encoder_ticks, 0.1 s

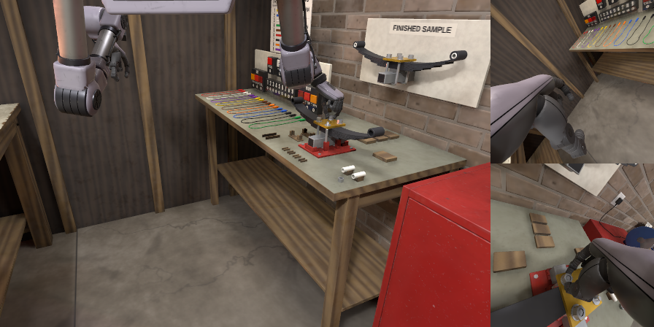R joints 24 12 59 -24 -94 107, 484 -487 985, 2 1 -100, -38 -93 -2, 3, tips 13 34 123, 22 59 125, 5 45 63, -12 43 56, -28 40 51. L joints 1 10 129 8 -92 6, 441 300 1143, 0 0 -100, -100 1 0, 38, tips 15 -10 115, 24 -82 117, 5 -43 74, -11 -40 66, -27 -38 59. Torso joints 758. Base. Camera -770 -140 1353, 91 -1 -41, -1 -100 -1
2324,2187,2723,1778,981,3266,3,13,34,123,22,59,125,5,45,63,-12,43,56,-28,40,51,2056,2160,3518,2140,996,2115,38,15,-10,115,24,-82,117,5,-43,74,-11,-40,66,-27,-38,59,758,0,0,2048

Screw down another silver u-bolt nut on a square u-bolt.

2399,2181,2609,1797,922,3411,0,13,35,123,22,57,124,5,45,63,-12,43,56,-28,40,50,2056,2163,3519,2143,996,2117,38,16,-10,115,24,-82,117,5,-43,74,-11,-40,66,-27,-38,59,758,0,0,2048
